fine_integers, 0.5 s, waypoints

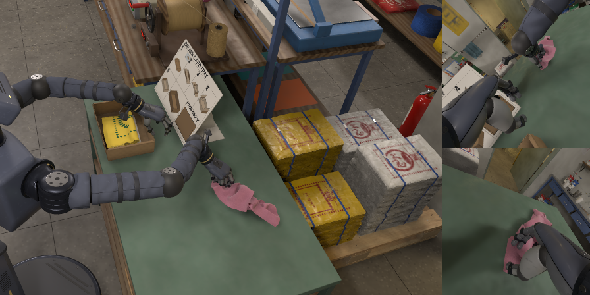R 639 -477 857, 2 -7 -100, 24 -97 7, 35, tips 14 22 124, 24 72 125, 6 72 125, -10 40 66, -21 39 60. L 602 -192 993, 11 -18 -98, -49 84 -21, 35, tips 15 -22 124, 24 -72 126, 6 -72 125, -10 -40 66, -22 -39 60. Base. Camera -447 -963 2270, 63 30 -72, 52 -85 11
63861,-47698,85695,30508,3766,204,3523,1437,2184,12419,2389,7178,12532,647,7237,12523,-973,3991,6608,-2112,3863,5999,60245,-19242,99330,-8010,29622,-3190,3511,1491,-2173,12420,2352,-7173,12567,650,-7196,12531,-997,-4028,6580,-2160,-3877,5979,0,0,0

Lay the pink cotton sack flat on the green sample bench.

63870,-47792,85053,30771,3796,35,3510,1588,2176,12429,2388,7160,12556,646,7139,12520,-982,4013,6541,-2086,3856,6005,60332,-19302,99275,-8013,29628,-3175,3550,1488,-2181,12421,2359,-7208,12570,669,-7276,12538,-1000,-4030,6595,-2139,-3879,5981,2,0,2
